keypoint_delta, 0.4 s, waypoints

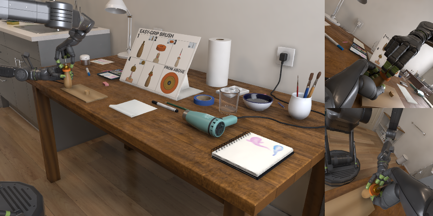R -456 356 1428, 1 100 -3, -99 1 16, 34, tips 15 22 124, 24 71 125, 6 72 125, -10 40 66, -21 39 60. L -461 404 1426, 80 12 -58, -59 13 -79, 22, tips 16 -30 123, 21 -66 125, 4 -68 125, -13 -69 121, -28 -65 109. Base. Camera 476, 0 37 93, 100 0 0

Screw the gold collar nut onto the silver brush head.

R501498497488502505505500508t501506500i500497501m500496500r500500500l501500499 L500500500508498512491501489t501478492i499514496m500507498r500503499l500499500 B500500500
